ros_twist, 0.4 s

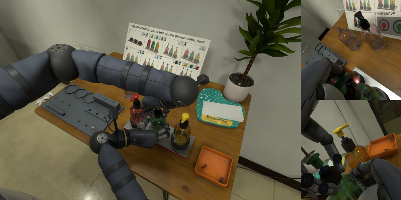R 495 -78 83, 93 -13 -35, -13 -99 0, 53, tips 14 12 124, 23 79 125, 7 80 125, -10 43 56, -22 42 51. L 498 -78 139, 0 0 -100, -53 -85 0, 22, tips 15 -28 124, 21 -65 125, 4 -65 126, -13 -60 122, -28 -62 110. Base. Camera 136 -197 604, 64 27 -72, 37 -93 -1

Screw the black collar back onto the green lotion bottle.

right_twist: {linear: {x: 0.000, y: 0.000, z: 0.000}, angular: {x: 0.00, y: 0.00, z: 0.00}}
right_gripper: {position: 0.038}
right_thumb: {thumb_x: 0.000, thumb_y: 0.000, thumb_z: 0.000}
right_index: {index_x: 0.000, index_y: 0.000, index_z: 0.000}
right_middle: {middle_x: 0.000, middle_y: 0.000, middle_z: 0.000}
right_ring: {ring_x: 0.000, ring_y: 0.000, ring_z: 0.000}
right_little: {little_x: 0.000, little_y: 0.000, little_z: 0.000}
left_twist: {linear: {x: 0.000, y: 0.001, z: 0.000}, angular: {x: 0.00, y: 0.00, z: -1.33}}
left_gripper: {position: 0.006}
left_thumb: {thumb_x: 0.001, thumb_y: -0.014, thumb_z: -0.009}
left_index: {index_x: -0.001, index_y: 0.015, index_z: -0.006}
left_middle: {middle_x: 0.001, middle_y: 0.011, middle_z: -0.006}
left_ring: {ring_x: 0.000, ring_y: 0.005, ring_z: 0.000}
left_little: {little_x: 0.000, little_y: 0.002, little_z: 0.000}
cmd_vel: {linear: {x: 0.000, y: 0.000}, angular: {z: 0.000}}
